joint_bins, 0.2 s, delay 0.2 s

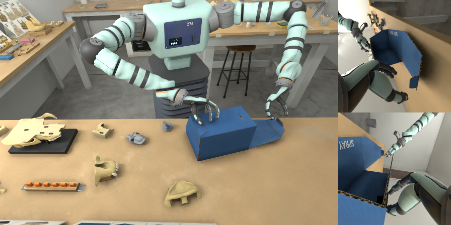R joints 87 57 -102 112 139 36 -116, 543 -52 156, 83 15 -54, 4 95 32, 33, tips 4 13 103, 17 46 105, 3 71 105. L joints 83 77 -107 101 41 9 -21, 553 263 98, 78 0 -63, 3 100 3, 51, tips 13 -7 105, 18 -71 106, 3 -71 105. Torso joints 306. Base. Camera 993 -299 655, -72 16 -67, 26 96 -4

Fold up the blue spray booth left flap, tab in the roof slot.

128 128 128 128 128 128 128 117 128 128 128 128 128 128 128 128 128 115 119 130 108 123 163 129 164 128 128 128 128 128 128 128 128 128 128 128 128 128
